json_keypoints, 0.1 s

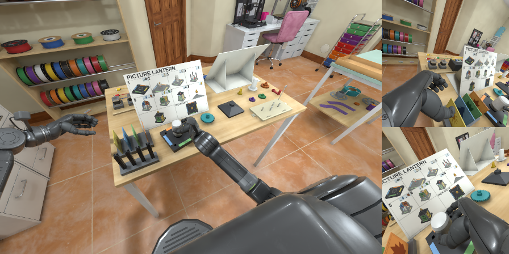R 517 -152 952, 62 60 -50, 69 -72 0, 29, tips 15 15 124, 15 74 125, 6 45 63, -10 43 56, -22 41 51. L 582 196 1030, -7 -82 -57, -100 9 0, 50, tips 15 -14 124, 21 -79 126, 4 -79 125, -12 -80 122, -28 -82 109. Base. Head -23 48. Camera 65 -29 1467, 61 -26 -75, -38 -92 0
{"right": {"points": [442.0, -224.0, 1012.1, 499.7, -133.9, 952.4, 534.1, -169.4, 952.4], "thumb": [15.0, 15.0, 124.2], "index": [15.2, 74.3, 125.1], "middle": [6.4, 44.7, 62.7], "ring": [-10.0, 42.6, 56.1], "little": [-21.7, 41.4, 51.1]}, "left": {"points": [590.3, 294.2, 1098.0, 547.0, 198.8, 1029.8, 616.7, 192.8, 1029.8], "thumb": [15.0, -14.5, 124.3], "index": [21.0, -79.3, 125.6], "middle": [4.1, -79.5, 125.4], "ring": [-12.4, -80.2, 121.6], "little": [-27.6, -82.3, 108.9]}, "base": [0.0, 0.0, 0.000], "head": [-0.393, 0.840]}

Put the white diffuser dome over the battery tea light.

{"right": {"points": [442.7, -225.1, 1011.7, 505.6, -140.2, 952.3, 529.4, -164.8, 952.1], "thumb": [16.3, 32.7, 121.1], "index": [17.2, 56.5, 121.1], "middle": [6.4, 44.7, 62.6], "ring": [-10.2, 42.9, 55.9], "little": [-21.1, 40.6, 51.8]}, "left": {"points": [590.4, 294.0, 1098.1, 547.1, 198.6, 1029.9, 616.7, 192.6, 1029.9], "thumb": [15.2, -14.4, 124.3], "index": [21.0, -78.9, 125.6], "middle": [4.1, -79.9, 125.4], "little": [-27.6, -82.9, 109.0]}, "base": [0.1, 0.0, 0.000]}
